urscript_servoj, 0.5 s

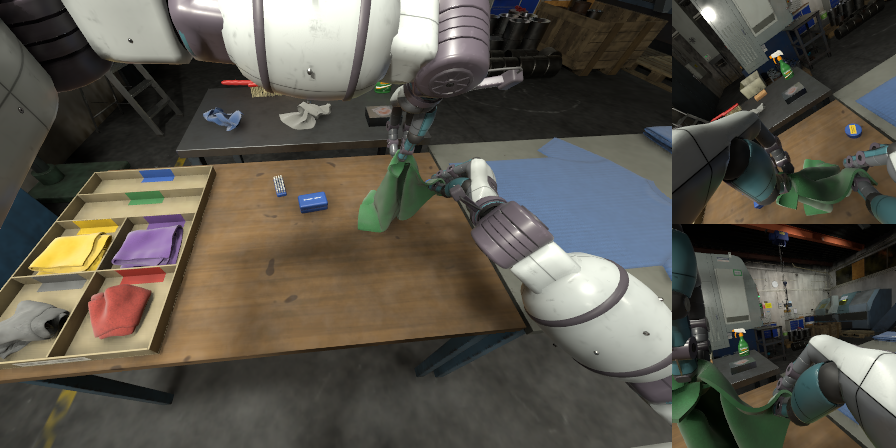R joints 24 49 -10 138 -3 -67 99, 649 -305 998, 68 29 -67, 64 -69 34, 0, tips 23 46 154, 32 65 156, 7 62 154. L joints 128 10 -97 105 64 -87 98, 659 -199 1091, 0 0 -100, -100 -2 0, 0, tips 19 -49 152, 31 -66 154, 5 -68 154. Torso joints 460. Base. Head -6 50. Camera 203 -7 1413, 63 -6 -77, -10 -100 0
servoj([0.4156, 0.8636, -0.1739, 2.4045, -0.0531, -1.1771, 1.7306]) # right
rq_move(255) # right
set_thumb([0.023, 0.046, 0.154]) # right
set_index([0.032, 0.065, 0.156]) # right
set_middle([0.007, 0.062, 0.154]) # right
servoj([2.2317, 0.1744, -1.6896, 1.8279, 1.1177, -1.5124, 1.7074]) # left
rq_move(255) # left
set_thumb([0.019, -0.049, 0.152]) # left
set_index([0.031, -0.066, 0.154]) # left
set_middle([0.005, -0.068, 0.154]) # left
set_torso([0.460])
set_base([0.000, 0.000, 0.0000])
set_head([-0.0991, 0.8808])

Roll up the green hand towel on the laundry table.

servoj([0.5324, 1.0937, -0.1855, 2.3913, 0.2941, -1.1003, 1.5503]) # right
set_thumb([0.025, 0.078, 0.141]) # right
set_index([0.028, 0.043, 0.146]) # right
set_middle([0.007, 0.054, 0.150]) # right
servoj([2.2358, 0.2539, -1.6724, 1.8696, 1.1200, -1.3930, 1.5084]) # left
set_thumb([0.024, -0.074, 0.142]) # left
set_index([0.029, -0.050, 0.147]) # left
set_middle([0.006, -0.059, 0.150]) # left
set_base([0.000, 0.000, -0.0003])
